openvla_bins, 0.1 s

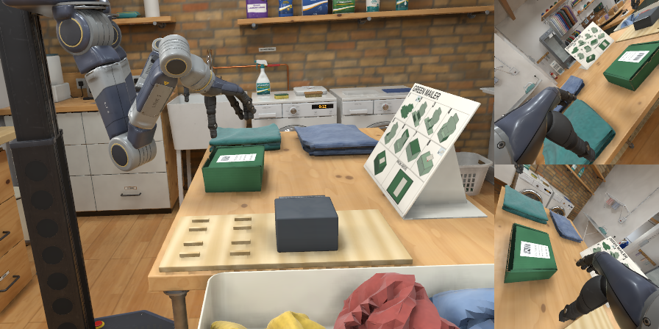R -46 -102 1081, 21 87 44, 64 -47 61, 94, tips 15 -8 124, 21 101 126, 4 101 125, -12 102 122, -27 100 105. L -180 -262 1648, 28 94 18, -88 18 43, 96, tips 15 12 123, 21 -105 124, 4 -106 125, -13 -107 122, -28 -105 102. Base. Camera 1283, -5 -96 -28

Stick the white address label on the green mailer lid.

done
